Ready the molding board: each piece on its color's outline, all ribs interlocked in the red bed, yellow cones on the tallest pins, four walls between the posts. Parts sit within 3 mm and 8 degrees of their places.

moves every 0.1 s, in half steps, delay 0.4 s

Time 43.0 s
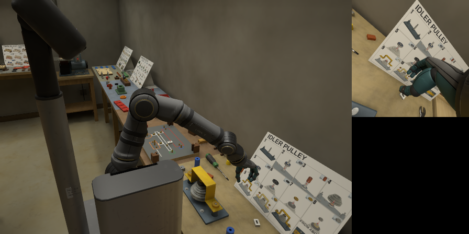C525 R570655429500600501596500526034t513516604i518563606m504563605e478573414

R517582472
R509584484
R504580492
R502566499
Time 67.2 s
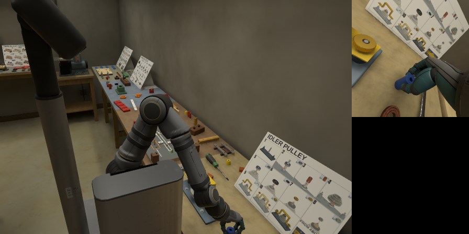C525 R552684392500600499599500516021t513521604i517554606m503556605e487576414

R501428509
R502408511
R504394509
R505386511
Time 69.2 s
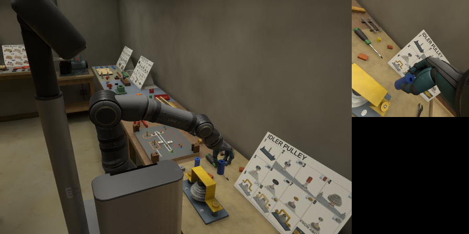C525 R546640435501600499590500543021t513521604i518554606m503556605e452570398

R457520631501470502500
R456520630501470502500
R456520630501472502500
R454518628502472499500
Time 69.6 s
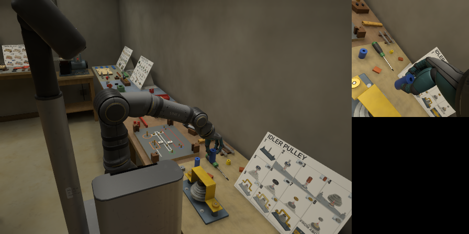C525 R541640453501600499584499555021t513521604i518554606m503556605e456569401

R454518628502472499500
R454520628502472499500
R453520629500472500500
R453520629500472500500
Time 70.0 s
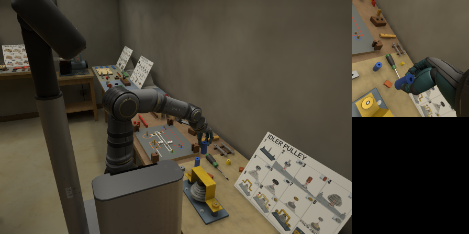C525 R534644475500600499573500569021t513521604i518554606m503556605e461569407

R453520629500472500500
R454520628502470499500
R454522628503470501500
R456526627503472501500e541538574
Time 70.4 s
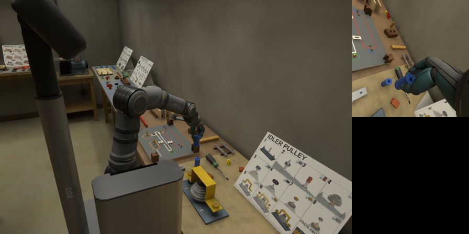C525 R527647495501600500562500579021t513521604i518554606m503556605e467570415

R457532621501472502500
R464540607500476500500
R471548588502480499500
R475554570502486499500
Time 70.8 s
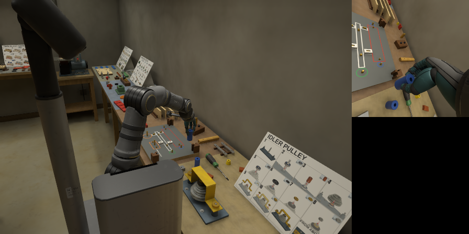C525 R520650515501600500548500587021t513521604i518554606m503556605e472574427

R481558554
R483562543
R488566532
R489562522
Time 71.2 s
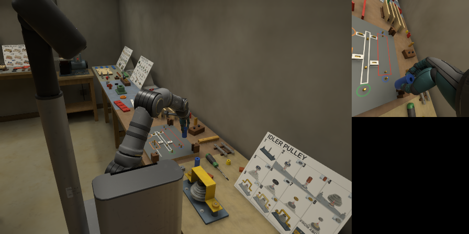C525 R515656531501600500537500593021t513521604i518554606m503556605e478581438

R491552516
R494536509
hold
R499508503
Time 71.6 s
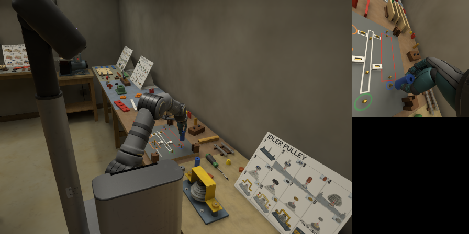C525 R512666538501600500535500594021t513521604i518554606m503555605e480587446

hold
hold
hold
hold
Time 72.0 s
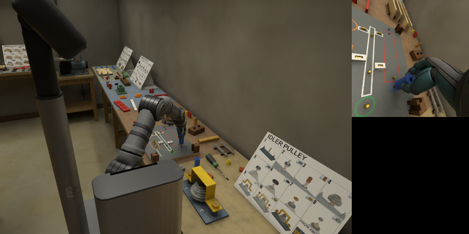C525 R511672540501600500535500594021t513521604i518554606m503556605e480590449

hold
R499500498
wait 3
R501504497501498502500
R502510496505498504500
R502516496
R502520499
R500522500
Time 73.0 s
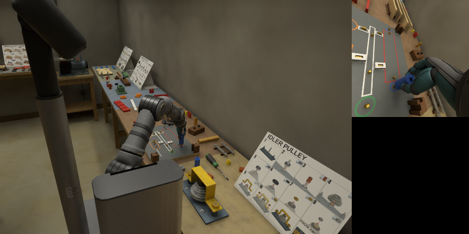C525 R511672540501600500535499594021t513521604i518554606m503556605e480590449

R500524500
R500524500
R500520500
R497514499
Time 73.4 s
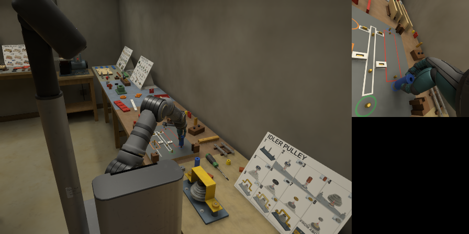C525 R512674539499600502534498594021t513521604i518554606m503556605e482590448

hold
hold
hold
Rt500506499i499495499
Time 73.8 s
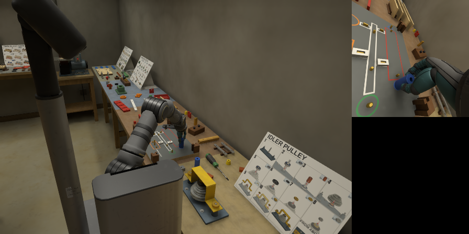C525 R512678539499600502534498594021t513521604i518554606m503556605e482592449

Rt500502500i500498500m500499500
Rt500499500i500501500m500501500
Rt500499500i500501500m500502500
Rt500498500i500502500m500502500
Rt500498500i500503500m500503500
Rt500495500i500508500m500505500
Rt500490500i500513500m500510500
Rt500492500
Ri500506499
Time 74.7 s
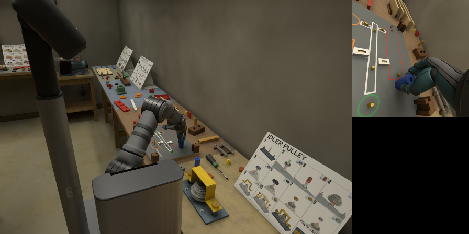C525 R511679539499600502534498594025t513519605i518556606m503558605e482592450

Rm501503500
hold
hold
R500490500
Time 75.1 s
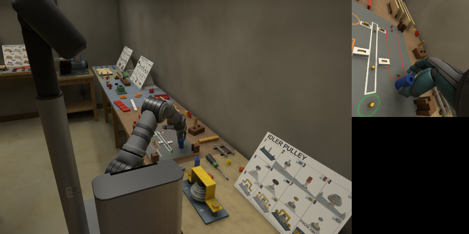C525 R511679539499600502534498594044t512511605i518568606m503567605e482592450

R500476500
R500458500
R500444500
R498440501
R498444501
R498460501
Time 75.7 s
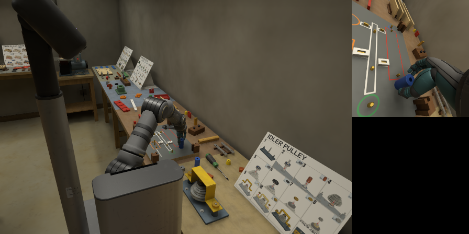C525 R511678539499600502534498594046t512510605i518568605m504568605e482592449

hold
R501490502
hold
hold
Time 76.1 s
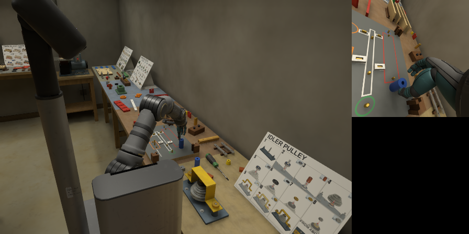C525 R511670539499600503534498594046t512510605i518568605m504569605e481588447

hold
R507498485
R516496467
R529494444499498498500
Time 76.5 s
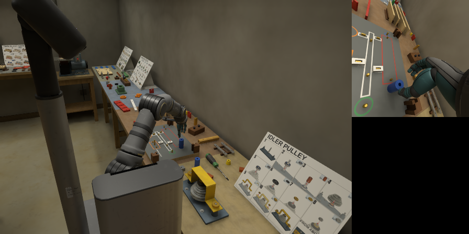C525 R511666539499600503534498594046t512510605i518568605m504569605e481588446

R538492425
R549490408497498499500
R555490397497498499500
R560490389497498499500
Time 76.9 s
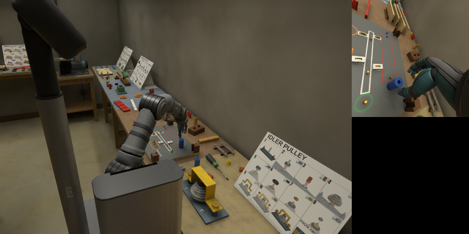C525 R513666536499600502534498594046t512510605i518568605m504569605e481587445

R560494389497496499500
R554508395
R547524410497496499500
R535540427497498499500
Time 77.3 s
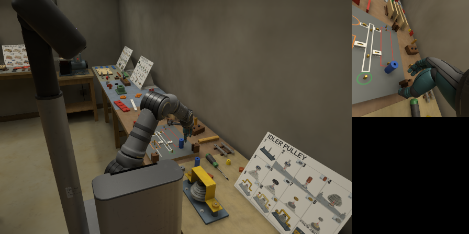C525 R519665525500600502533498594046t512510605i518568605m504569605e484582436

R526548446
R516546463
R509538477
R504524488
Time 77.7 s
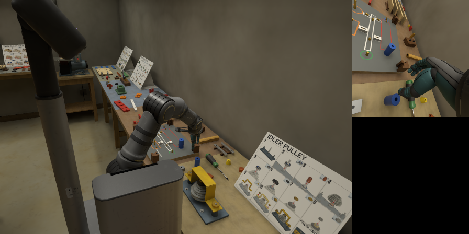C525 R529666506501600501531499595046t512510605i518568605m504569605e488579425

hold
hold
hold
hold
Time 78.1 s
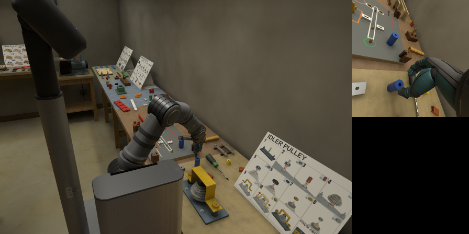C525 R532673500501600500531500595046t512510605i518568605m504569605e492580421

R501510502
R501520502
R501530502
R499536503
R499536503
R499536503
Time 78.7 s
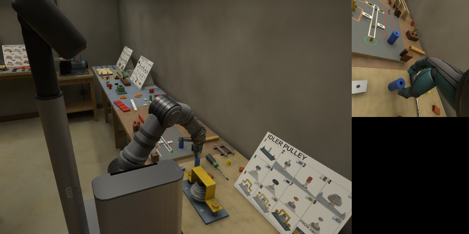C525 R532674500501600500531500595046t512510605i518568605m504569605e493581421

R499532503
R499526503
R498518501
hold
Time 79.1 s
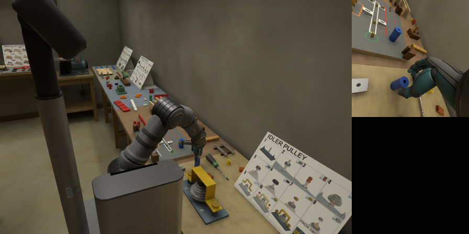C525 R532679500501600500531500595046t512510605i518568605m504569605e496583422

hold
Rt500503500i500497500m500497500
Rt500506500i500495500m500495500
Ri500495500
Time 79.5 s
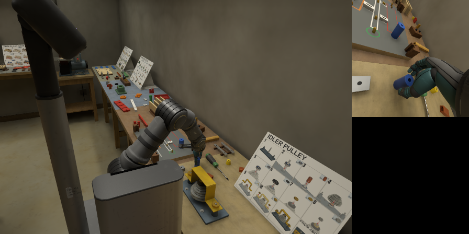C525 R532684500501600500531500595046t512510605i518568605m504569605e498585424

Rt500505500i500495500m500495500
Rt500504500i500496500m500495500
Rt500504500i500496500m500495500
Rt500504500i500496500m500495500
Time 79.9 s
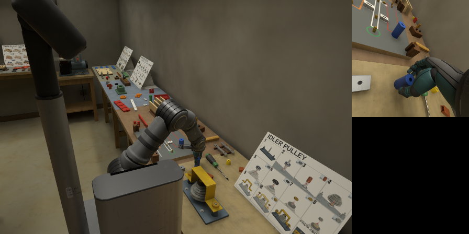C525 R532684500501600500531500595039t512513605i518565605m504565605e498585424

Rt500504500i500496500m500495500
Rt500505500i500496500m500495500
Rt500505500i500496500m500495500
Rt500500499i500496500m499500500
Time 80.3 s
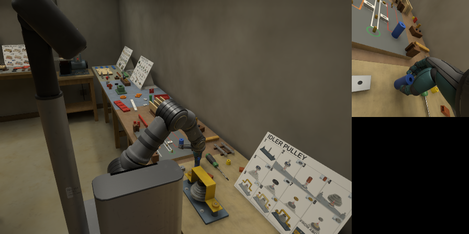C525 R532684500501600500531500595029t513518605i518560605m504560605e498585424

Rt500503499i499500500m500499499
Rt500507498i500498499m500498499
Rt501510498i500498499m500497499
Rt500507499
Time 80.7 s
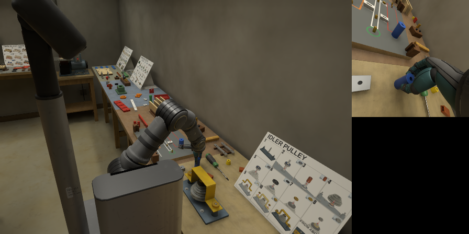C525 R532684500501600500531500595023t513520605i518557605m504556606e498585424

hold
Rt500505499
R499498503
R499486503
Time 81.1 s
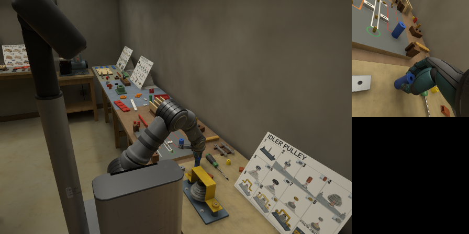C525 R532684500501600500531500595022t513522604i518557605m503556605e498585424

R498472501
R494448502
R488428503
R471410508
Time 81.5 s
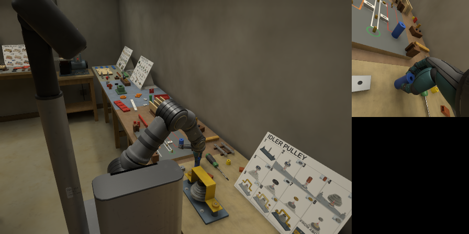C525 R532684500501600500531500595022t513522604i518557605m503556605e498585424

R454398514
R436396520
R427400524
R427410524
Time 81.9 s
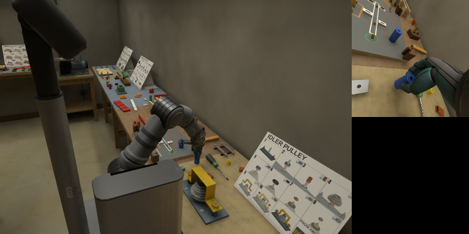C525 R531676501501600500531500595022t513522604i518557605m503556605e495582422

R434424521t500506499i499496499
R450442515t500507499
R464458510
R478476507t500505499i500497499
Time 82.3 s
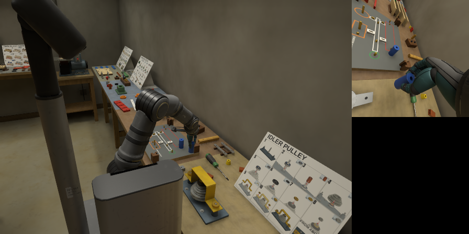C525 R524662503501600500531499595022t513522604i518557605m503556605e483575420

R489488505
hold
Ri500497500
hold
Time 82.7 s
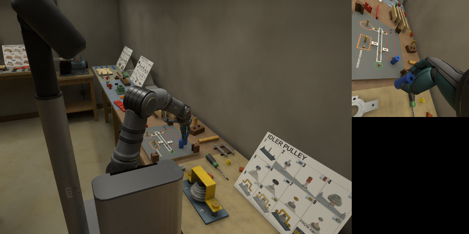C525 R514652505501600500531500595022t513522605i517556605m503556605e474572418

hold
B502500500
B508501500
B517502500
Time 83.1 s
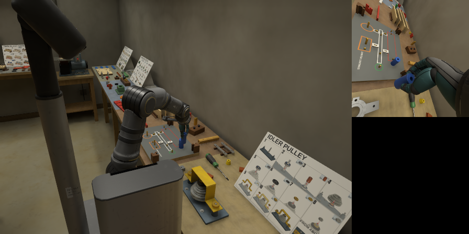C525 R513651506501600500531500595022t513521605i518556605m503556605e473572418

B527503500
B536504500
B544505500
B551505500
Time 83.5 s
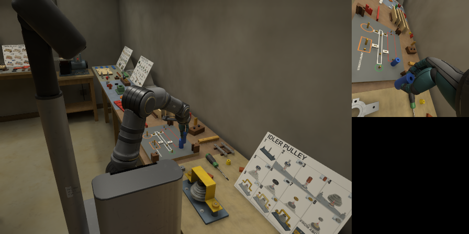C525 R513650506501600500531500595022t513521605i518556605m503556605e472572419

B558506500
B564507500
B569508500
B572508501
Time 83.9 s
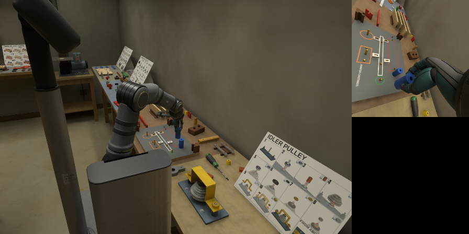C525 R506651518501600500531500595022t513521605i518556605m503556605e466572431

B574508501
B575508500
B574508500
B572508500
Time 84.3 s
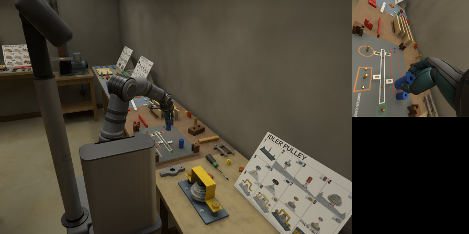C525 R491651544501600500531500595022t513521605i518556605m503556605e453572453

B570508500
B566507500
B561506500
B554506500
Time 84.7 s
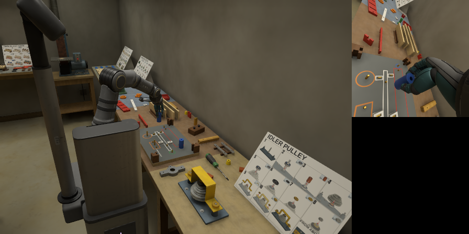C525 R478651567501600500531500595022t513521605i518556605m503556605e438572479

B547505500
B539504500
B530503500
B521503500
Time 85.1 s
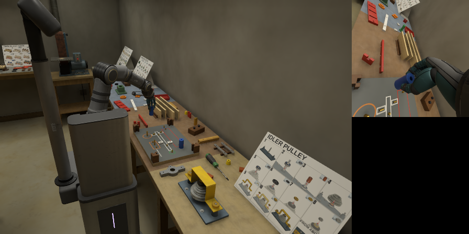C525 R463651593501600500531500595022t513521605i518556605m503556605e424572503

B512502500
B505501499
B503502494
B505505487
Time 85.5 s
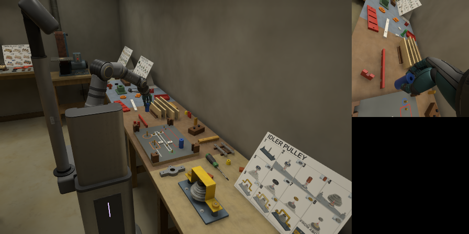C525 R456651605501600500531500595022t513521605i518556605m503556605e416572517

B509509479
B513512472
B516515465
B520517458
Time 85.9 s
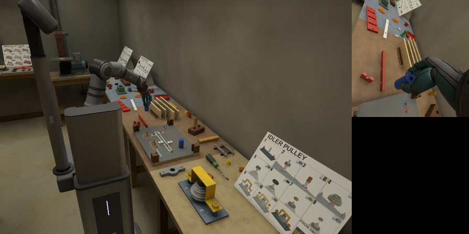C525 R455651607501600500532500595022t513521605i518556605m503556605e414572520

B523520452
B526522446
B528524440
B531526434
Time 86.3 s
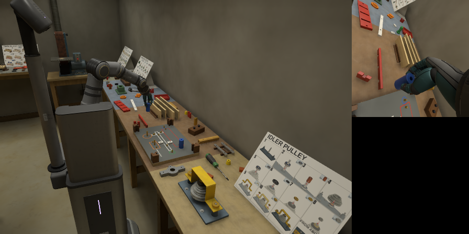C525 R457651606501600500540500592022t513521605i518556605m503556605e410572522

B534528429
Rt499505499 B536530424
B538531420
B540532417
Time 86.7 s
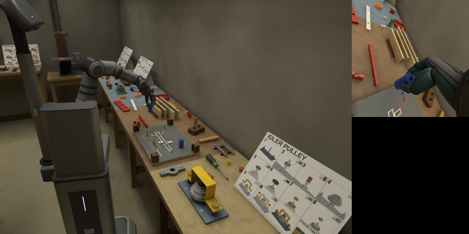C525 R461651603501600500552500586022t513521605i518556605m503556605e402572527

B542533415
B543534413
B543535411
B544535409
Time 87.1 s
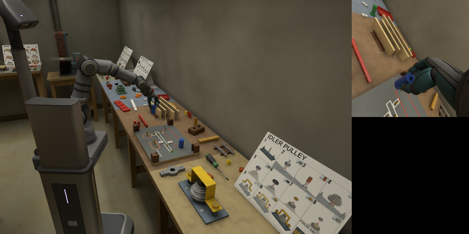C525 R467651597501600500571500571022t512521604i518556605m503556605e393572536

B544535409
B544535409
B543535410
B543534412
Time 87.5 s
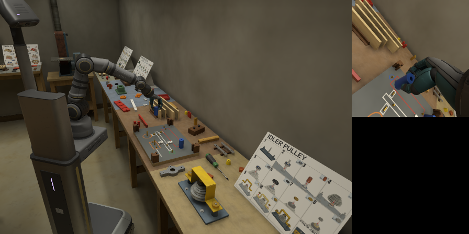C525 R472651590501600500586500551022t512521604i518556605m503556605e385572549

B542534414
B540533417
B538531420
B537530423
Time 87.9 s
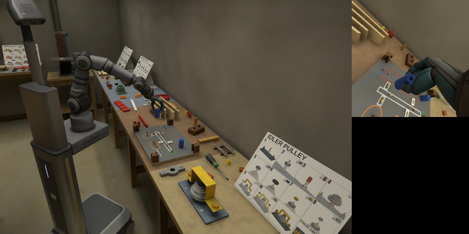C525 R474651582501600500595500531022t512521604i518556605m503556605e380572564

B535529427
B532527433
B529524438
B527522444
